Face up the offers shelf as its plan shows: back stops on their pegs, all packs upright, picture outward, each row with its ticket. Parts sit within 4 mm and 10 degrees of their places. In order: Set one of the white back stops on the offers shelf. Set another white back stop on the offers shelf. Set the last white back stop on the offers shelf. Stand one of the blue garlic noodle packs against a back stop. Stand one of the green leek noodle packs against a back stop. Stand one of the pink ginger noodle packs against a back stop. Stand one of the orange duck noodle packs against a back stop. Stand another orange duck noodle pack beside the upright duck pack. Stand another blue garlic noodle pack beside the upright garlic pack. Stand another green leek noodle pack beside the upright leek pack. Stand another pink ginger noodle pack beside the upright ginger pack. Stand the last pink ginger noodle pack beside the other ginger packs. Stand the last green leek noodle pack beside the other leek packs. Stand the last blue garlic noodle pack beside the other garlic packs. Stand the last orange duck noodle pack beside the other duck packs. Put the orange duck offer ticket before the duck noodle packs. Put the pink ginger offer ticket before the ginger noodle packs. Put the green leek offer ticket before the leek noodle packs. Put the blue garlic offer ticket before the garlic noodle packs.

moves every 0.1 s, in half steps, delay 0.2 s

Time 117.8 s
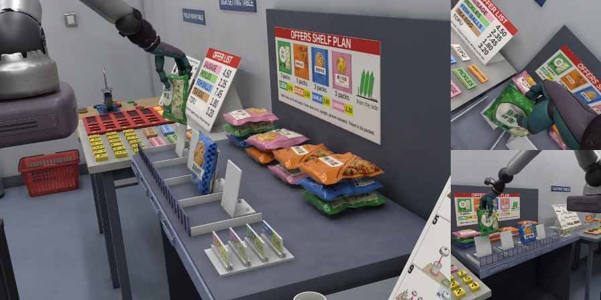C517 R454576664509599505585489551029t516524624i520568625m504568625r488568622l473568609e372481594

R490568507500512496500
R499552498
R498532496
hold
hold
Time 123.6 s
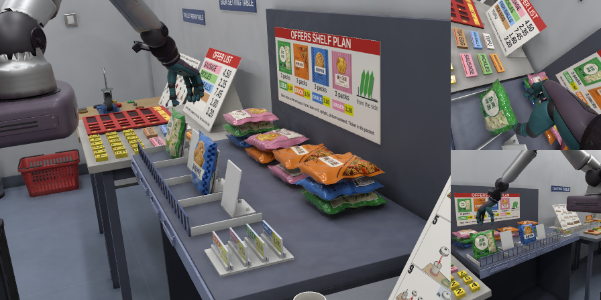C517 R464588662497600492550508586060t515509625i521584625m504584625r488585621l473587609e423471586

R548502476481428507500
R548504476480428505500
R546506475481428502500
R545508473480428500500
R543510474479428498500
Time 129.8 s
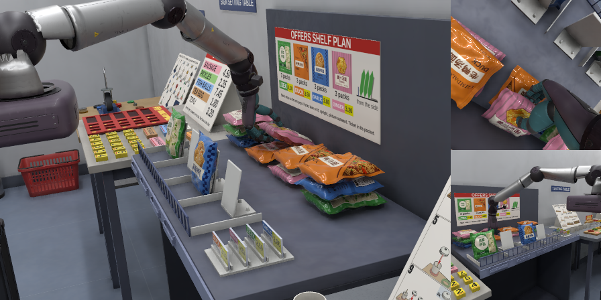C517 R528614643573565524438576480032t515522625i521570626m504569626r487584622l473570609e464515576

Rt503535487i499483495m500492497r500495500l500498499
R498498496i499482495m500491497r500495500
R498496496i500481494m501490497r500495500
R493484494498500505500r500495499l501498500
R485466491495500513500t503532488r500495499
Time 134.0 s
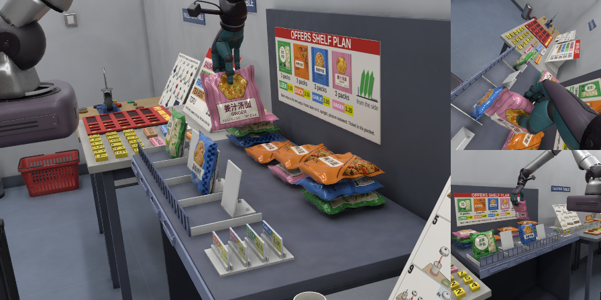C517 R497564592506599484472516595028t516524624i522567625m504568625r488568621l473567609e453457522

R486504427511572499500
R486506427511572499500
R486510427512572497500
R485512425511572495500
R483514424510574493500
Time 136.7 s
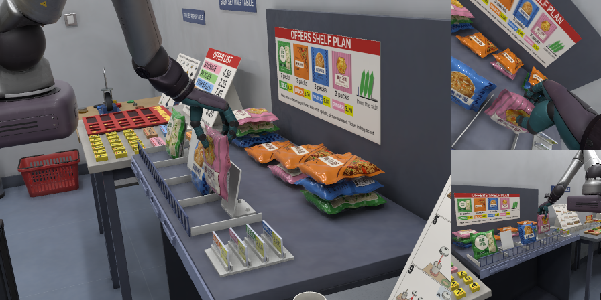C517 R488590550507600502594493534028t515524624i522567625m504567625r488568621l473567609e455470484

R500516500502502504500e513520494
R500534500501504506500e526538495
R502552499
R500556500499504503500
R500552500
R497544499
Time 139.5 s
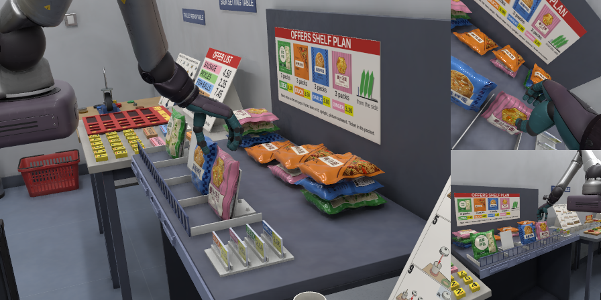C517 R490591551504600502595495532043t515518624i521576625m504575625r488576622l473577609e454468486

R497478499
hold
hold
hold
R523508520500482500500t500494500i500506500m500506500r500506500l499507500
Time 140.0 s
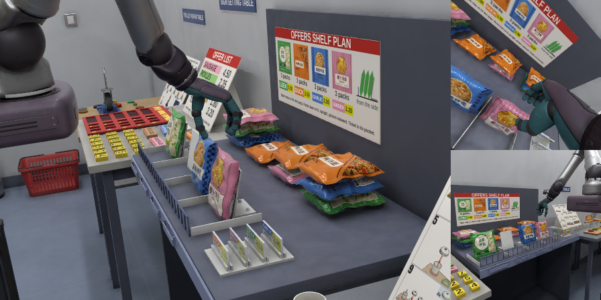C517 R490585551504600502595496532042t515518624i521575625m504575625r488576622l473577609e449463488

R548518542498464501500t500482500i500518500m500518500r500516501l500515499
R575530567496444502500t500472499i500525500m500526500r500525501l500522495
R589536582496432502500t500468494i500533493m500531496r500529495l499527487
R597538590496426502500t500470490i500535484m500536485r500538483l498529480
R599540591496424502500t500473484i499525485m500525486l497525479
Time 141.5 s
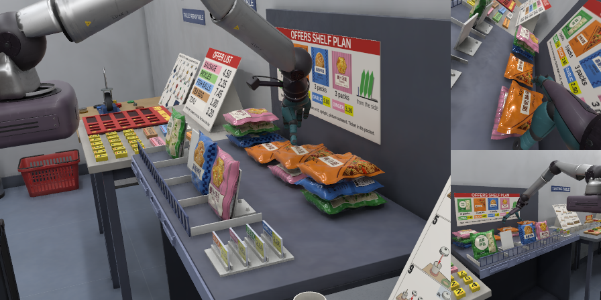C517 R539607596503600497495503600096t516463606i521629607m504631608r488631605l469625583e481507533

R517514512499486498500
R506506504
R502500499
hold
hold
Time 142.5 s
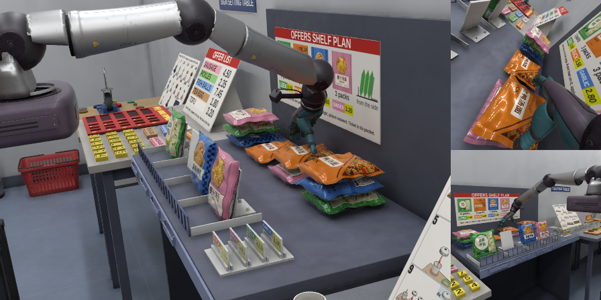C517 R545618601505600497481504598096t516463606i521629607m504631608r488631605l469625583e482524540

R493526499501520502500
R488512497502542504500
R485504496501560506500
R482500495501574506500
R483500497502582504500
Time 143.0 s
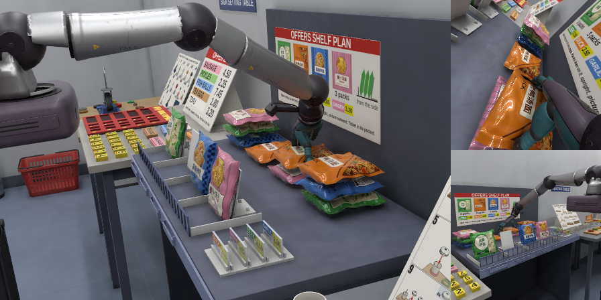C517 R543624601503600496501504600096t515463606i521630607m504631608r488631605l469625583e482522538

R488500499501584502500
R493500499502584499500
R496500502500584500500
R498500501500586500500
R499502503500586500500t500501501
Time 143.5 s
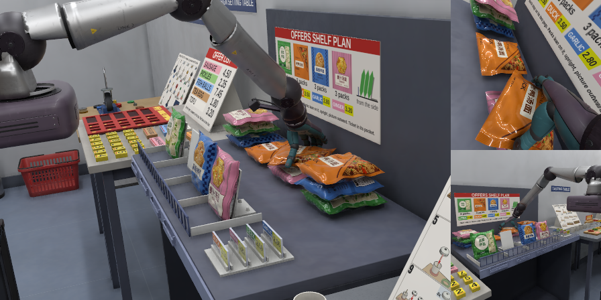C517 R541624601498600497558504582096t515463606i521630607m504631608r488631605l469625583e480508542

R501502502500586500500
R503500501501584497500
R505500502501584497500
R505498502499586498500e361582685
R505496506499586498500t502501501
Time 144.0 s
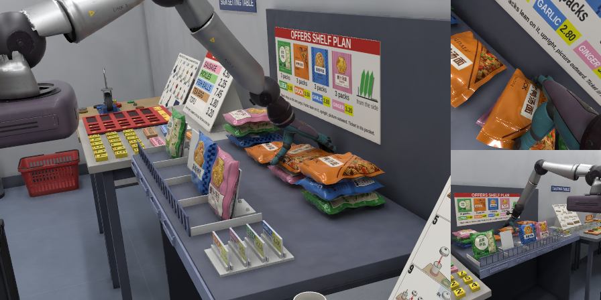C517 R542625601495600499595505532096t514464606i521630606m504631608r488631605l469625583e464504573

R504494509498586496500
R504494509500584496500r500499499
R501496506500584496500
R499498503502584495500
R498500501506584493500r500501500
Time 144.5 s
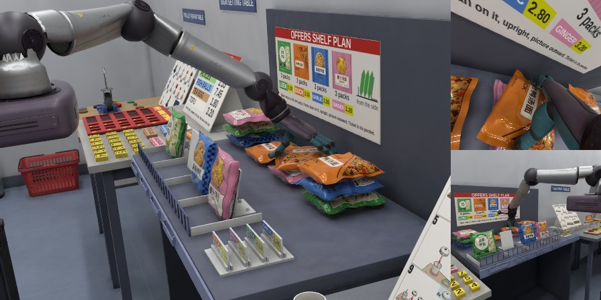C517 R543624601496600503595505470096t515464606i521630607m504631608r488630604l469625583e441527596

R499500498509584491500t501500500
R500500496511586490500
R499500494510584489500
R499498494508580488500
R499498494508574488500t500501500
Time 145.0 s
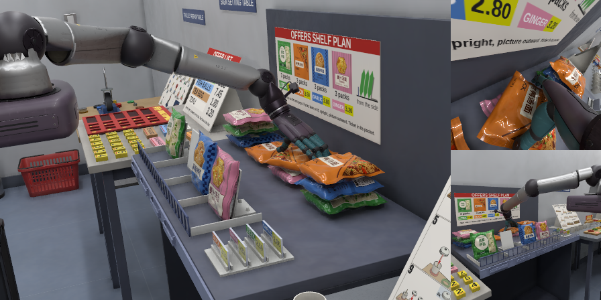C517 R544624602505599510561504421096t516463606i521630607m504631608r488631604l469625583e442540594

R499496494506564489500t499501500
R499490494504550489500
R497474495502530495500t499500501
R497454497t499500500
R497436497e487470519
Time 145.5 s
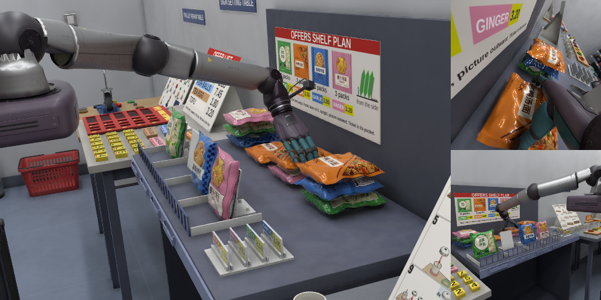C517 R545623601517598508522504402096t515464606i521630607m504631608r488631604l469625583e450543587

R497426499
R498436496
R497450497
R498470496
hold
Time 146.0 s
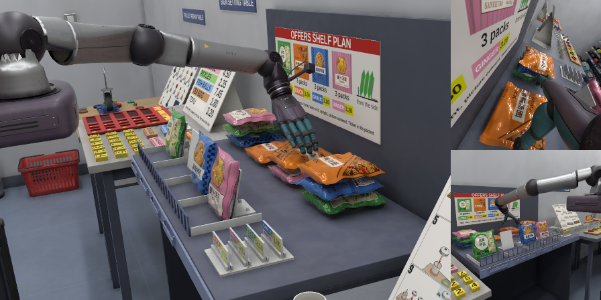C517 R544610601517598508520505402096t515464606i521630607m504631608r488631604l469625583e447536591

R498494496
hold
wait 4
R497498495
hold
hold
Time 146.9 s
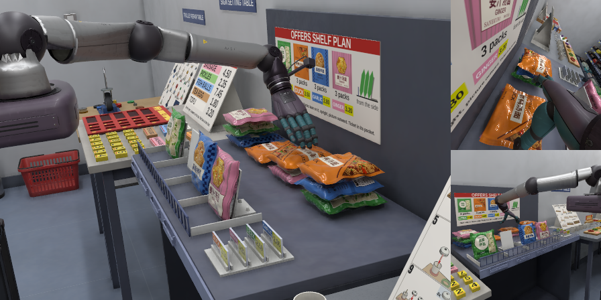C517 R544608601517598508520504402096t515464606i521630607m504631608r488631604l469625583e447535592

hold
R490492493508516503500t500504504i500494505m500494505r500494506l502495506
R483488488515530504500t500512510i500488510m500488510r500488510l503490511
R475482483525546506500i500488510m500488510r500488510l502490511
R467480480529554506500t501509507i500487509m500488509r500487509l501489510
R462480480534560506500t501505504i500486508m500487508r500487508l500489509
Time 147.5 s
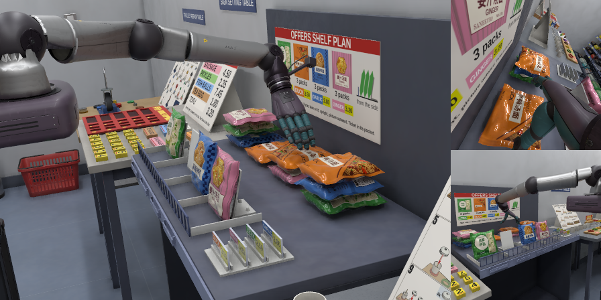C517 R543607600517598511510510401096t515471612i521622614m504623615r488623611l471619591e448532592

R460480481535562504500t500504502i500487507m500487506r500487506l500489508
R460480481535564499500t500504502i500488505m500487504r500488504l500490506e482456513
R458480480535564495500t500505503i500489503m500488502r500489502l501489506
R458480480534564493500t500507504i500491501m500487501r500486501
R456482481533562489500t500508504i500488500m500488500r500488500l500497502
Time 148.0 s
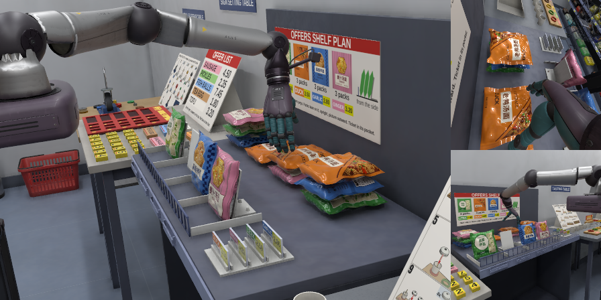C517 R535604597524593527467533412096t515480619i521602625m504603625r488604621l472602604e445522594

R457482483532562488500t500512504i500490500m500489500r500489500l500493503
R457484483530562484500t500511503i500490500m500495500r500496500l500490503e448452522
R458486484528560480500t500509501i500496500m500495500r500495500l500493502e445462523
R458490486524558480500t500513500i500497500m500496500l500496501
R463494486519550480500t500511500l500499500
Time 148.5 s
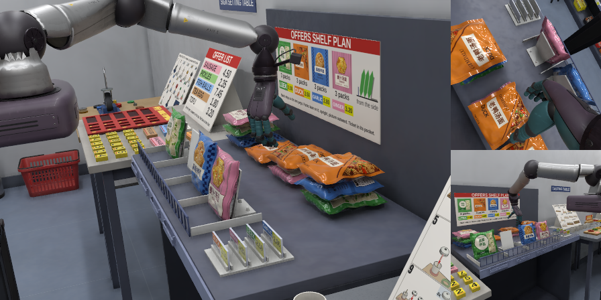C517 R527600594546583532438556445078t515495625i521586626m504588626r488589622l473589609e435511599

R470498487517542484500i500501500m500499500
R478504490511532486500t500506500i500495499m500497499
R486506493507522490500t500503500i500499500m499500500
R489504496502512495500t500509500i500496500m500498500
R494502496501506497500t500501500i500502500m500501500
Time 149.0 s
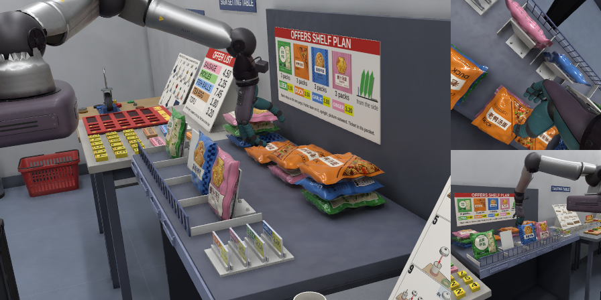C517 R522599592565572524433570475060t515508625i521583625m504583625r488586622l473587609e426507602

R497500497
hold
hold
hold
R507530501
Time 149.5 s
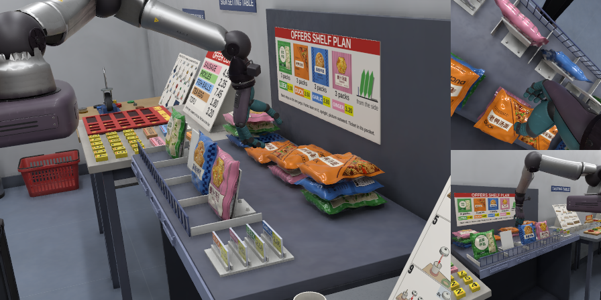C517 R521600591568571522433571478059t515510625i521584625m504584625r488586622l473587609e425507602

R515560504e522544499
R520582506e531558497
R525578506e539562493
R535556510e541550488
R550530512e547542483
R560510516e547532478
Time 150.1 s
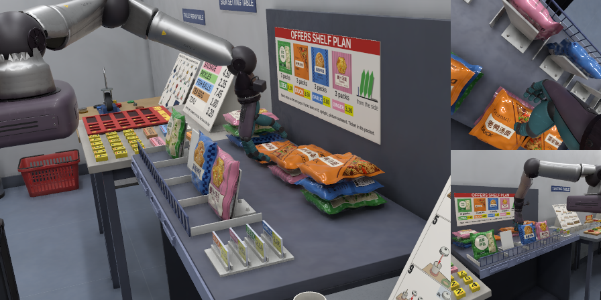C517 R525612593567571521433571478059t515510625i521584625m504584625r488586622l473587609e431517601

R563500517502498499500
R559498517503498497500
R551494516504498494500
R538494511504500489500
R528492507504500485500e500510500
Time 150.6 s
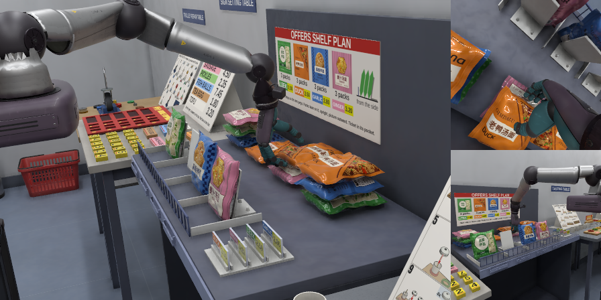C517 R538615597568570522433571478060t515510625i521584625m504584625r488586622l473587609e441522597

Re494508505
R506496499503500492500
R502496499
hold
hold
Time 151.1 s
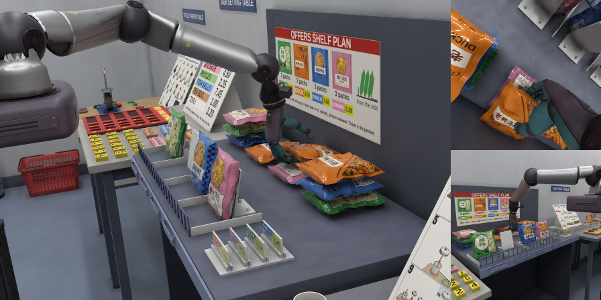C517 R542614599573564524439576480060t515510625i521585625m504585625r488586622l473587609e441523597

hold
Rt500504500i500495500m500495500r500495500l500495500
R498498496
Rt500504500i500495500m500495500r500495500l500495500
Rt500504500i500495500m500495500r500495500l500502500
Rt500504500i500495500m500495500r500495500
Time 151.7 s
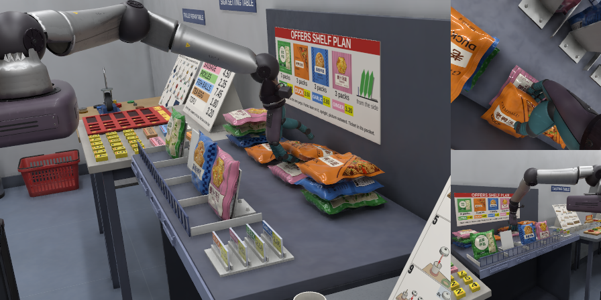C517 R543614599573564524439577480053t515513625i521581625m504581625r488581622l473583609e441523597

Rt500504500i500495500m500495500r500495500
Rt500504500i500495500m500495500r500495500
Rt500504500i500495500m500495500r500495500
Rt500504500i500495500m500495500r500495500
Rt500504500i500495500m500495500r500495500
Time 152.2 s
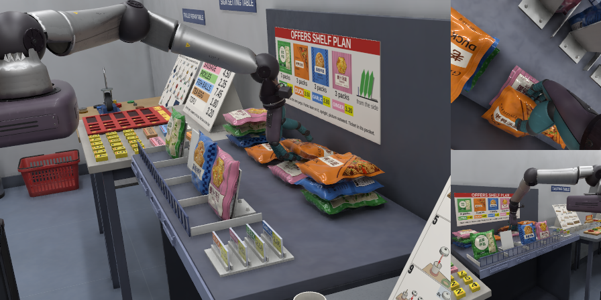C517 R543614598573564524439577480041t515518625i521574625m504574625r488574622l473585609e441523597

Rt500505500i500495500m500495500r500495500
Ri500495500m500495500r500494500
Rt500507498i500497499m500499499r500499499
R499496498t501521494i500492497m500497498r500497499l500499500
R494484496498500505500t503533488i499486495m500494497r500496499l500498500
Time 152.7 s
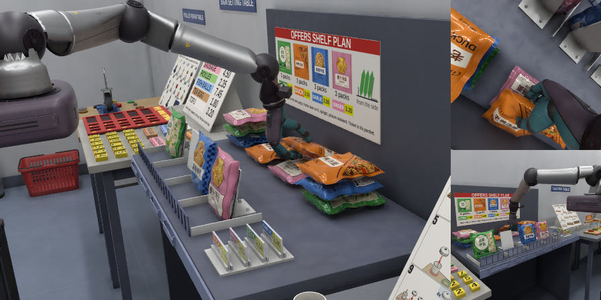C517 R542614598573564524439577480032t515521625i521568626m504568626r488568622l473585609e441523597

R486466493496500515500t503533488i499484495m500492497
R475444489493500523500i499482495m500490497r500494498l500498500
R469430486492500530500t502531489l500498500
R465418485489500534500e513464490
R462414485488500536500i500481494l500498500
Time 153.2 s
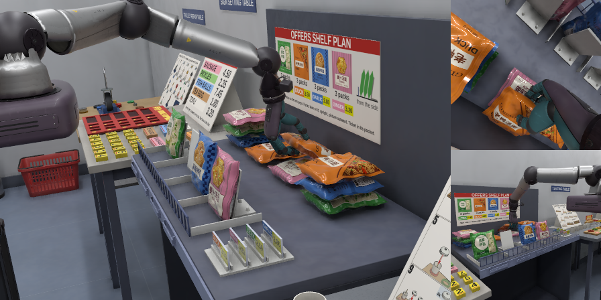C517 R540608598567571522433571478029t517525624i520569625m504569625r487568622l473583609e442518596

R459412484489500534500
R454408482490500531500
R450406481492500526500t500532488r501497499l500498500
R444404479494500520500
R445412481496500515500e471450504
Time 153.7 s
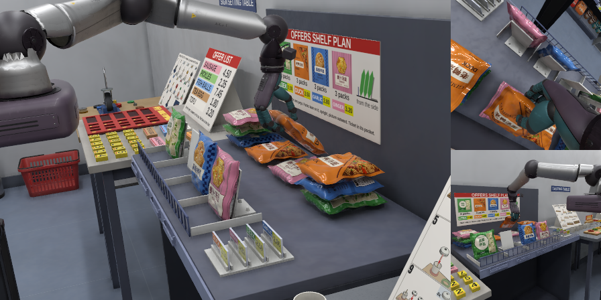C517 R531591595548586516418551473029t517524624i521568625m504568625r487567621l472580609e443508594

R450422483496500511500t499531488l500498500e470460507
R460440485497500508500
R471456489
R482472491t500531489l500498500
hold
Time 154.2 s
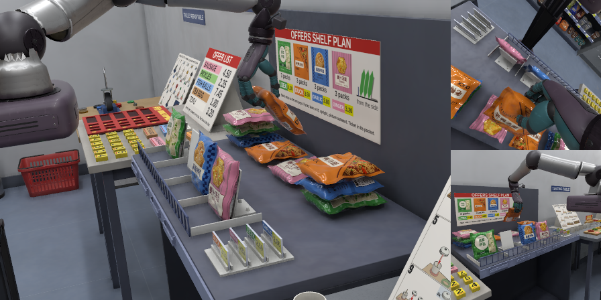C517 R520575591539591514414542472029t516524624i521568625m504568625r488568621l472578609e437499595

hold
Rl500498500
hold
hold
R488494503499484503500m501491497l500498500
R478492510498466505500
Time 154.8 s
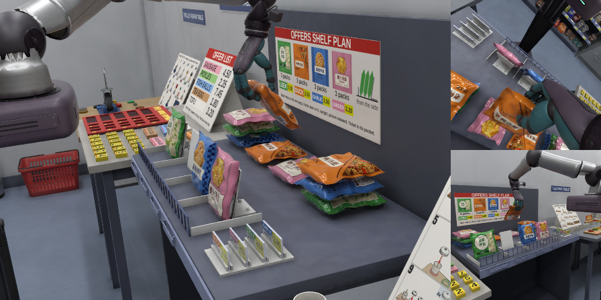C517 R519573591539591513413541471029t516524624i521568625m504568625r488568621l472574609e436498595

R467488520495446509500
R462488522493436510500l500498500
R459488526493428510500e462498518
R457488526493426510500e454500519
R457488526491426509500t499531489l500498500
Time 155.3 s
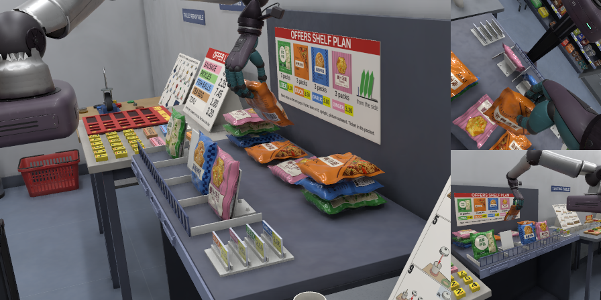C517 R513571595527594522427535441029t516524624i521568625m504568625r488568621l472572609e431496597

R456488529490426507500
R456490529489426505500
R456490529489426505500l500498500
R456492529488428503500
R456492529487428501500e430496515
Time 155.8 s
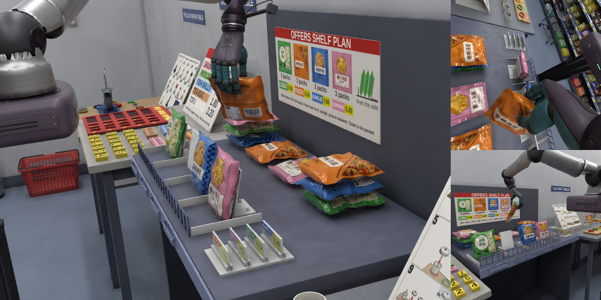C517 R503569602508596525468527409029t515524624i521568625m504568625r488569621l472570609e419495601

R456492529487426501500e427498514
R455492532488426499500
R455492532488426499500
R455494532488428497500
R454494530489426494500
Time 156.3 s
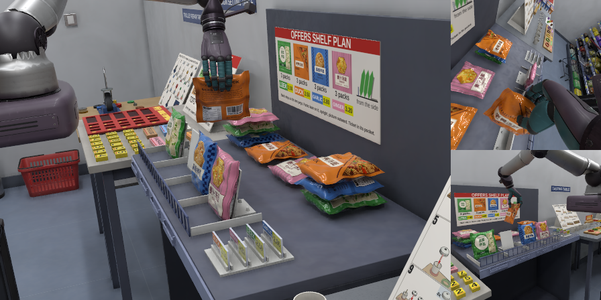C517 R494568609496598518520518404029t515524624i521568625m504568625r488569621l472569609e404493603

R453496531489426494500
R451498532490426493500
R451500532490428493500
R453502531491428491500e420480480
R453502531493426490500e423480476
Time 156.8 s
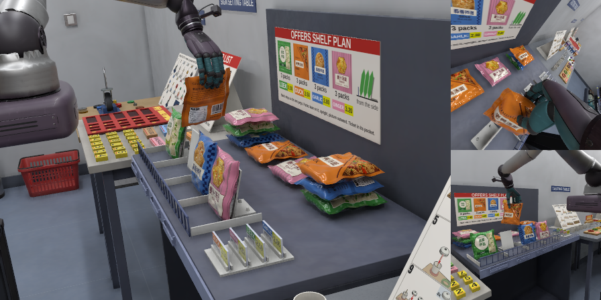C517 R484568615493600506568509427029t515524624i521568625m504568625r488569621l472569609e387489601

R452504529495426489500
R452506529495426489500
R451510527497428488500t501532489l500498500
R452514529499428487500
R452518529499426487500
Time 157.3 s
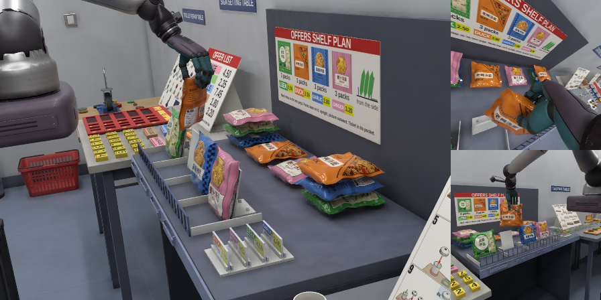C517 R474569622499600499596501473029t515524624i521568625m504568625r488569621l472569609e372482595

R452526529501426488500
R454546525501432488500
R457564522504440489500
R470576512503458492500
R483576506
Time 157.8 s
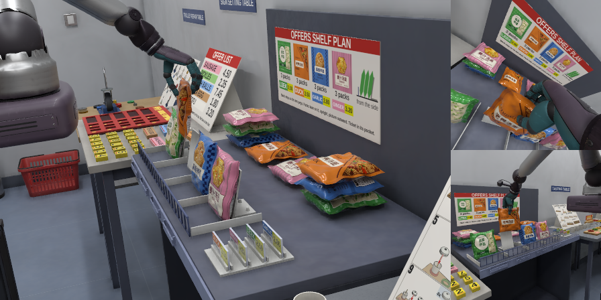C517 R465577628508600501597492524029t515524624i521568625m504568625r488568621l472569609e372474589

R493564499502492499500
R497546499
R500526496
hold
Rr500497500l501498500
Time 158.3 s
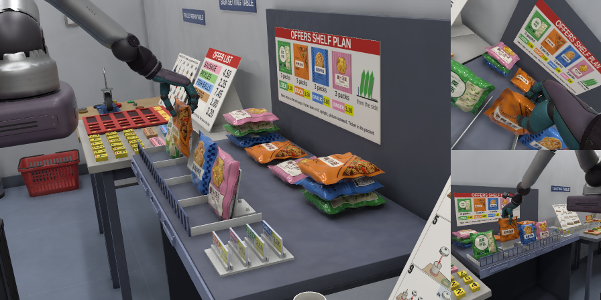C517 R463590630509600503594490533029t515524624i521568625m504568625r488568621l472569609e376478593

R499498498
hold
Rr500496499
hold
R499500498
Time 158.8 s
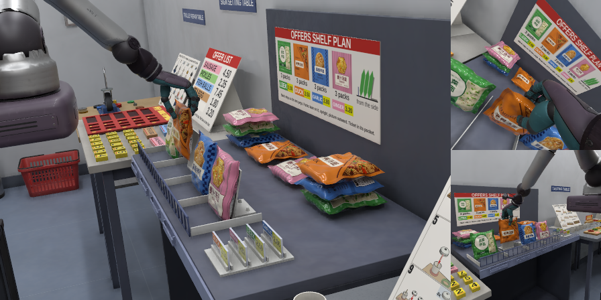C517 R463590630509600503594490533029t515524624i521568625m504568625r488568622l472568610e376478593

R499514498498500501500
R499532498497500503500
R499548498
R501556497
R499554498
R499544498
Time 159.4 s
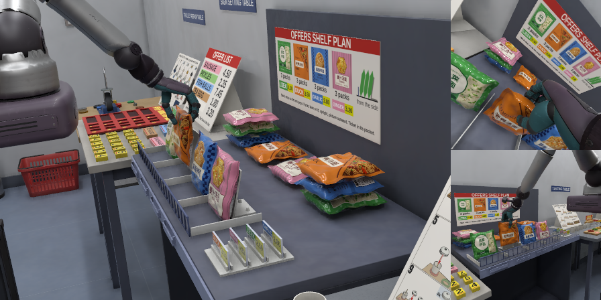C517 R463598630508600501594492533029t515524624i521568625m504568625r488568622l472568610e379482597

R498530496
R498518496
R500508496
hold
hold
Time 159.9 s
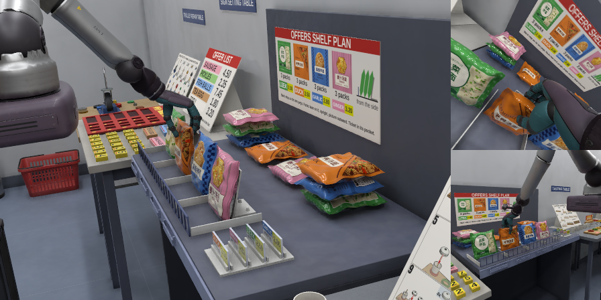C517 R463604630508600502594492533029t515524624i521568625m504568625r488568622l472568610e380488599

hold
R497500497t500517496i500491498m500496499r500498500l500499500
Rt499500500i500499500m500499500r500500501l500501500
R494500496t500498500i500502500m500502500r500502500l500502500
R494498496t500497500i500504500m500504500r500505500l500505500
R497488497t500495500i500507500m500507500r500507499l500509500
R501476497i500507500m500506500
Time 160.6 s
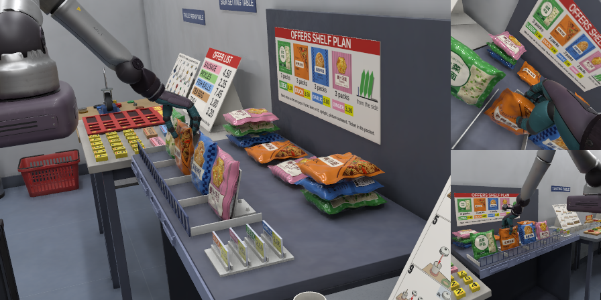C517 R462605629508600502594492533034t516521624i521570625m504570625r488570622l472570610e379488599

R506466499t500498500i500503500m500503500
R508460498r500501500
R508448498
R506438499
R502432499
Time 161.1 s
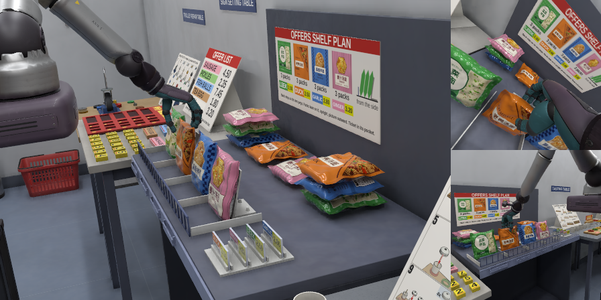C517 R464598630508600502594492533043t515518624i521576625m504575625r488576621l472578610e379483597

R502434499
R499446498
R499460498
R498478496
hold
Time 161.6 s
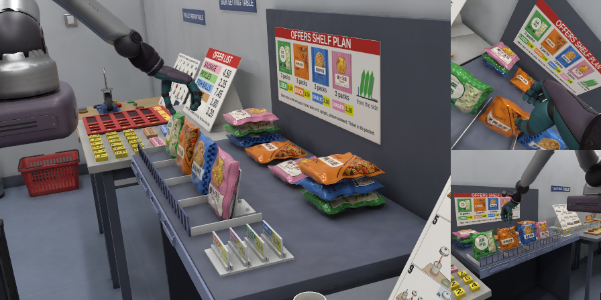C517 R464586630508600502594492533043t515518624i521575625m504575625r488576621l472578610e377475591

hold
R499498498
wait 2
B503503500
B512512500
B524522500
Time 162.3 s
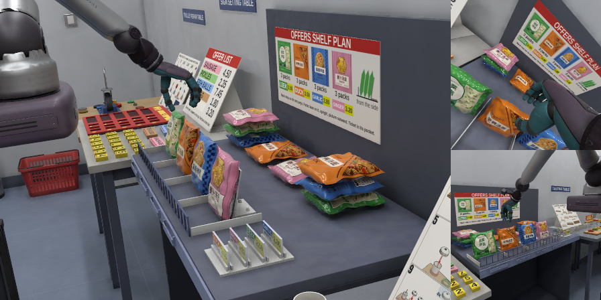C517 R464585630508600502594492533043t515518624i521575625m504575625r488576621l472578610e377474591

B531529500
B529528499
B521520499
B509508500
hold
